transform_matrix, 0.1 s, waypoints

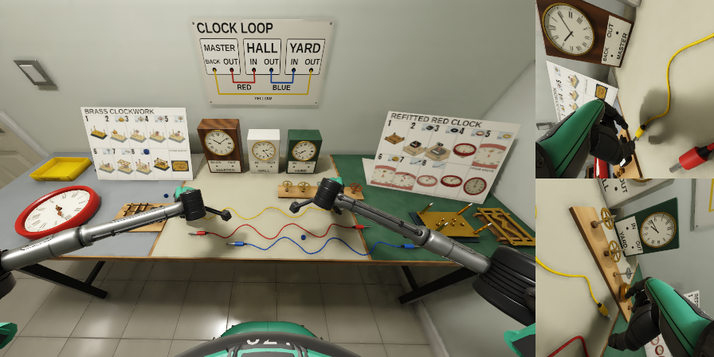R 496 -238 884, 2 -56 -83, 100 5 0, 48, tips 15 3 125, 15 89 125, 6 43 75, -9 40 66, -21 39 60. L 469 294 867, -3 60 -80, -100 -5 0, 12, tips 15 -28 124, 15 -66 126, 6 -44 74, -10 -40 66, -22 -39 60. Base. Head 0 42. Camera 104 0 1389, 71 0 -71, 0 -100 0
right matrix: -0.040 0.999 0.024 0.496 0.825 0.047 -0.562 -0.238 -0.563 -0.002 -0.826 0.884; gripper: 0.048; thumb: 0.015 0.003 0.125; index: 0.015 0.089 0.125; middle: 0.006 0.043 0.075; ring: -0.009 0.040 0.066; little: -0.021 0.039 0.060
left matrix: 0.040 -0.999 -0.034 0.469 -0.800 -0.052 0.598 0.294 -0.599 0.003 -0.801 0.867; gripper: 0.012; thumb: 0.015 -0.028 0.124; index: 0.015 -0.066 0.126; middle: 0.006 -0.044 0.074; ring: -0.010 -0.040 0.066; little: -0.022 -0.039 0.060
base: 0.000 0.000 0.000
head: 0.000 0.737

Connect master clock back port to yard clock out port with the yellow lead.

right matrix: -0.040 0.999 0.027 0.494 0.831 0.048 -0.554 -0.238 -0.555 0.000 -0.832 0.869; gripper: 0.030; thumb: 0.015 0.018 0.124; index: 0.015 0.075 0.125
left matrix: 0.040 -0.999 -0.034 0.469 -0.800 -0.052 0.598 0.294 -0.598 0.003 -0.801 0.868; gripper: 0.011; index: 0.015 -0.066 0.125; little: -0.021 -0.039 0.060
head: -0.004 0.732
